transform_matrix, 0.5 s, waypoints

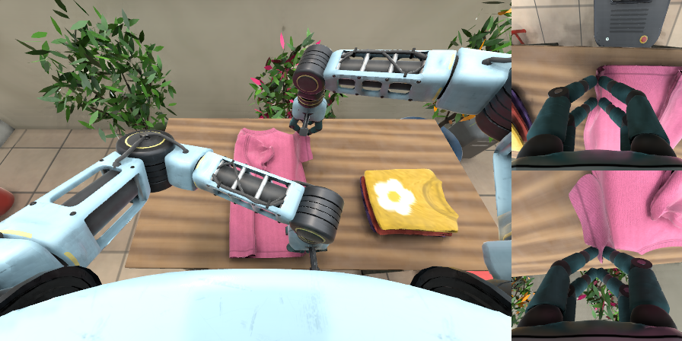R 534 -155 110, 20 -18 -96, 27 95 -12, 1, tips 19 -5 131, 19 13 131, -19 5 132, -19 -5 132. L 212 -121 54, 0 -13 -99, 0 99 -13, 0, tips 18 9 132, 19 -7 132, -19 -6 132, -19 10 132. Base. Head 0 60. Camera 120 -1 570, 49 0 -87, 0 -100 0
right matrix: -0.941 0.271 0.203 0.534 0.236 0.955 -0.180 -0.155 -0.243 -0.121 -0.962 0.110; gripper: 0.001; thumb: 0.019 -0.005 0.131; index: 0.019 0.013 0.131; middle: -0.019 0.005 0.132; ring: -0.019 -0.005 0.132
left matrix: -1.000 0.001 0.000 0.212 0.001 0.992 -0.127 -0.121 0.000 -0.127 -0.992 0.054; gripper: 0.000; thumb: 0.018 0.009 0.132; index: 0.019 -0.007 0.132; middle: -0.019 -0.006 0.132; ring: -0.019 0.010 0.132
base: 0.000 0.000 0.000
head: 0.001 1.051

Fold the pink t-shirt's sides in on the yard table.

right matrix: -0.970 0.096 0.222 0.535 0.048 0.976 -0.212 -0.087 -0.237 -0.195 -0.952 0.129; thumb: 0.018 0.007 0.126; index: 0.019 -0.004 0.124; middle: -0.019 -0.013 0.122; ring: -0.019 0.013 0.122
left matrix: -1.000 0.000 -0.001 0.212 0.000 0.975 -0.223 -0.099 0.001 -0.223 -0.975 0.059; thumb: 0.018 -0.016 0.118; index: 0.019 0.027 0.108; middle: -0.019 0.028 0.108; ring: -0.019 -0.025 0.109
base: 0.001 0.000 0.000
head: 0.000 1.050
